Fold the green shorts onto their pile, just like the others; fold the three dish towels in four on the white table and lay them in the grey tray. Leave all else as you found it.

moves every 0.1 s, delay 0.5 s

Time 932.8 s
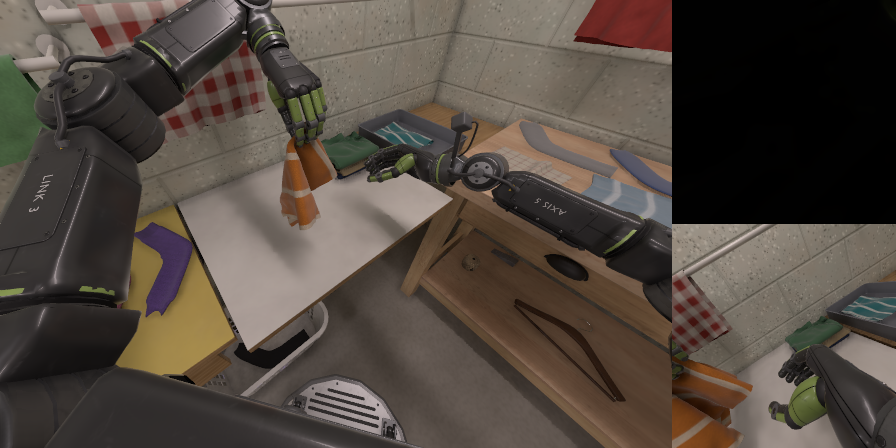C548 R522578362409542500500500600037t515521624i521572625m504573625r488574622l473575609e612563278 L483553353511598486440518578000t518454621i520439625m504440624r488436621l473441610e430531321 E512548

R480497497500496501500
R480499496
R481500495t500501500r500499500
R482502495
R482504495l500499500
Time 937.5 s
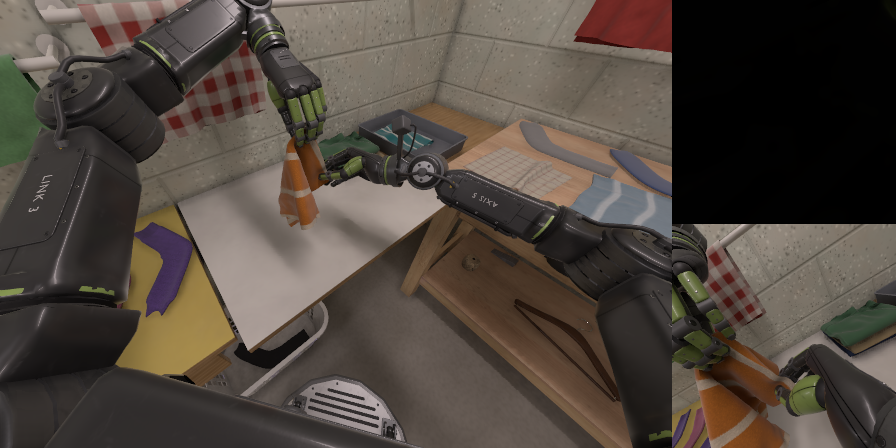C548 R494578358409538484482500598000t517544622i521558626m504558625r488553622l473555609e597567289 L483553353511598486440518578000t518454621i520439625m504440624r488436621l473441610e430531320 E512548

hold
R501496499500501499500 L500498498
R502490499502502497500e502482502 L499496498501498500500
R504485500503503495500 L497494497501496500500
R505483500504503493500 L496494496500496500500
R505482500504503492500 L497494496500496500500
R505481500504504492500 L497493497500495500500
R505479500504504491500 L497492497500495501500
R505478500504504491500 L497492497500495500500
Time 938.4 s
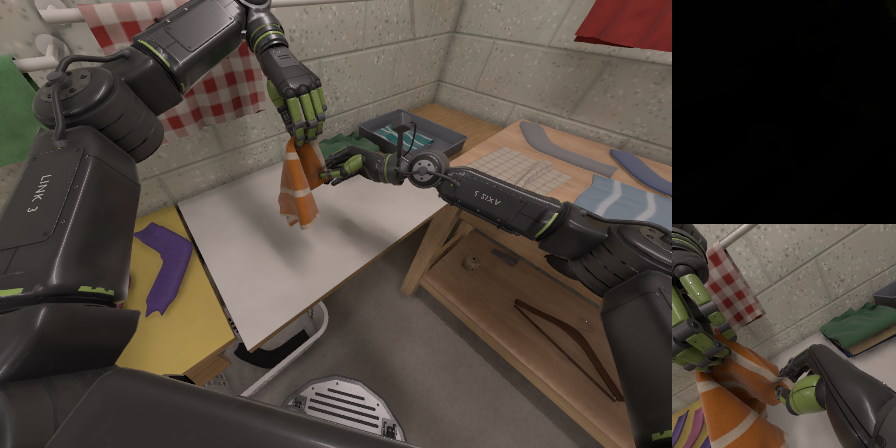C548 R494577358409540485484499599000t517544622i522558626m505558625r488552622l473554609e598563289 L483553353511598486439518577000t518454621i520439625m504440624r488436621l473441610e429531320 E512548

R504477500504505490500 L497492497500495500500
R504477500504505489500 L497492498500494500500
R504475500505505489500 L497492498500494500500
R504474499505505488500 L497491498500494500500
R504472499505506487500e490467495 L498491498500494500500
